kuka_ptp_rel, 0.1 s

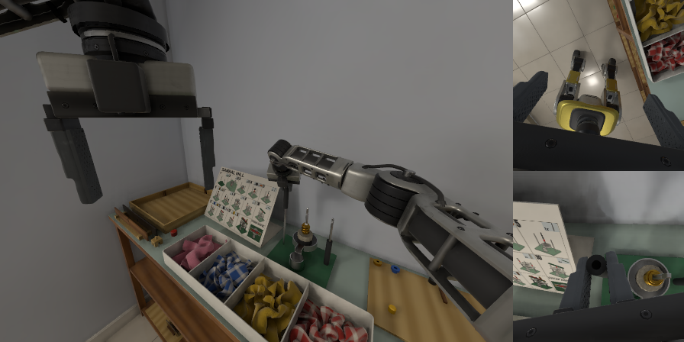R joints 96 29 -87 54 -124 80 64, 686 -323 1126, 49 -38 -78, -61 -79 0, 19. L joints 124 15 -73 85 -57 115 -98, 339 31 1316, 0 0 -100, 0 -100 0, 110. Torso joints 470. Base. Camera 128 -28 1389, 91 -28 -30, -29 -96 0

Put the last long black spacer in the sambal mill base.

R: PTP_REL {A1 -0.01, A2 0.18, A3 -0.01, A4 0.37, A5 -0.04, A6 0.07, A7 0.18}
R: GRIP(0.0)
L: PTP_REL {A1 0.03, A2 0.05, A3 0.03, A4 0.10, A5 0.04, A6 -0.01, A7 0.07}
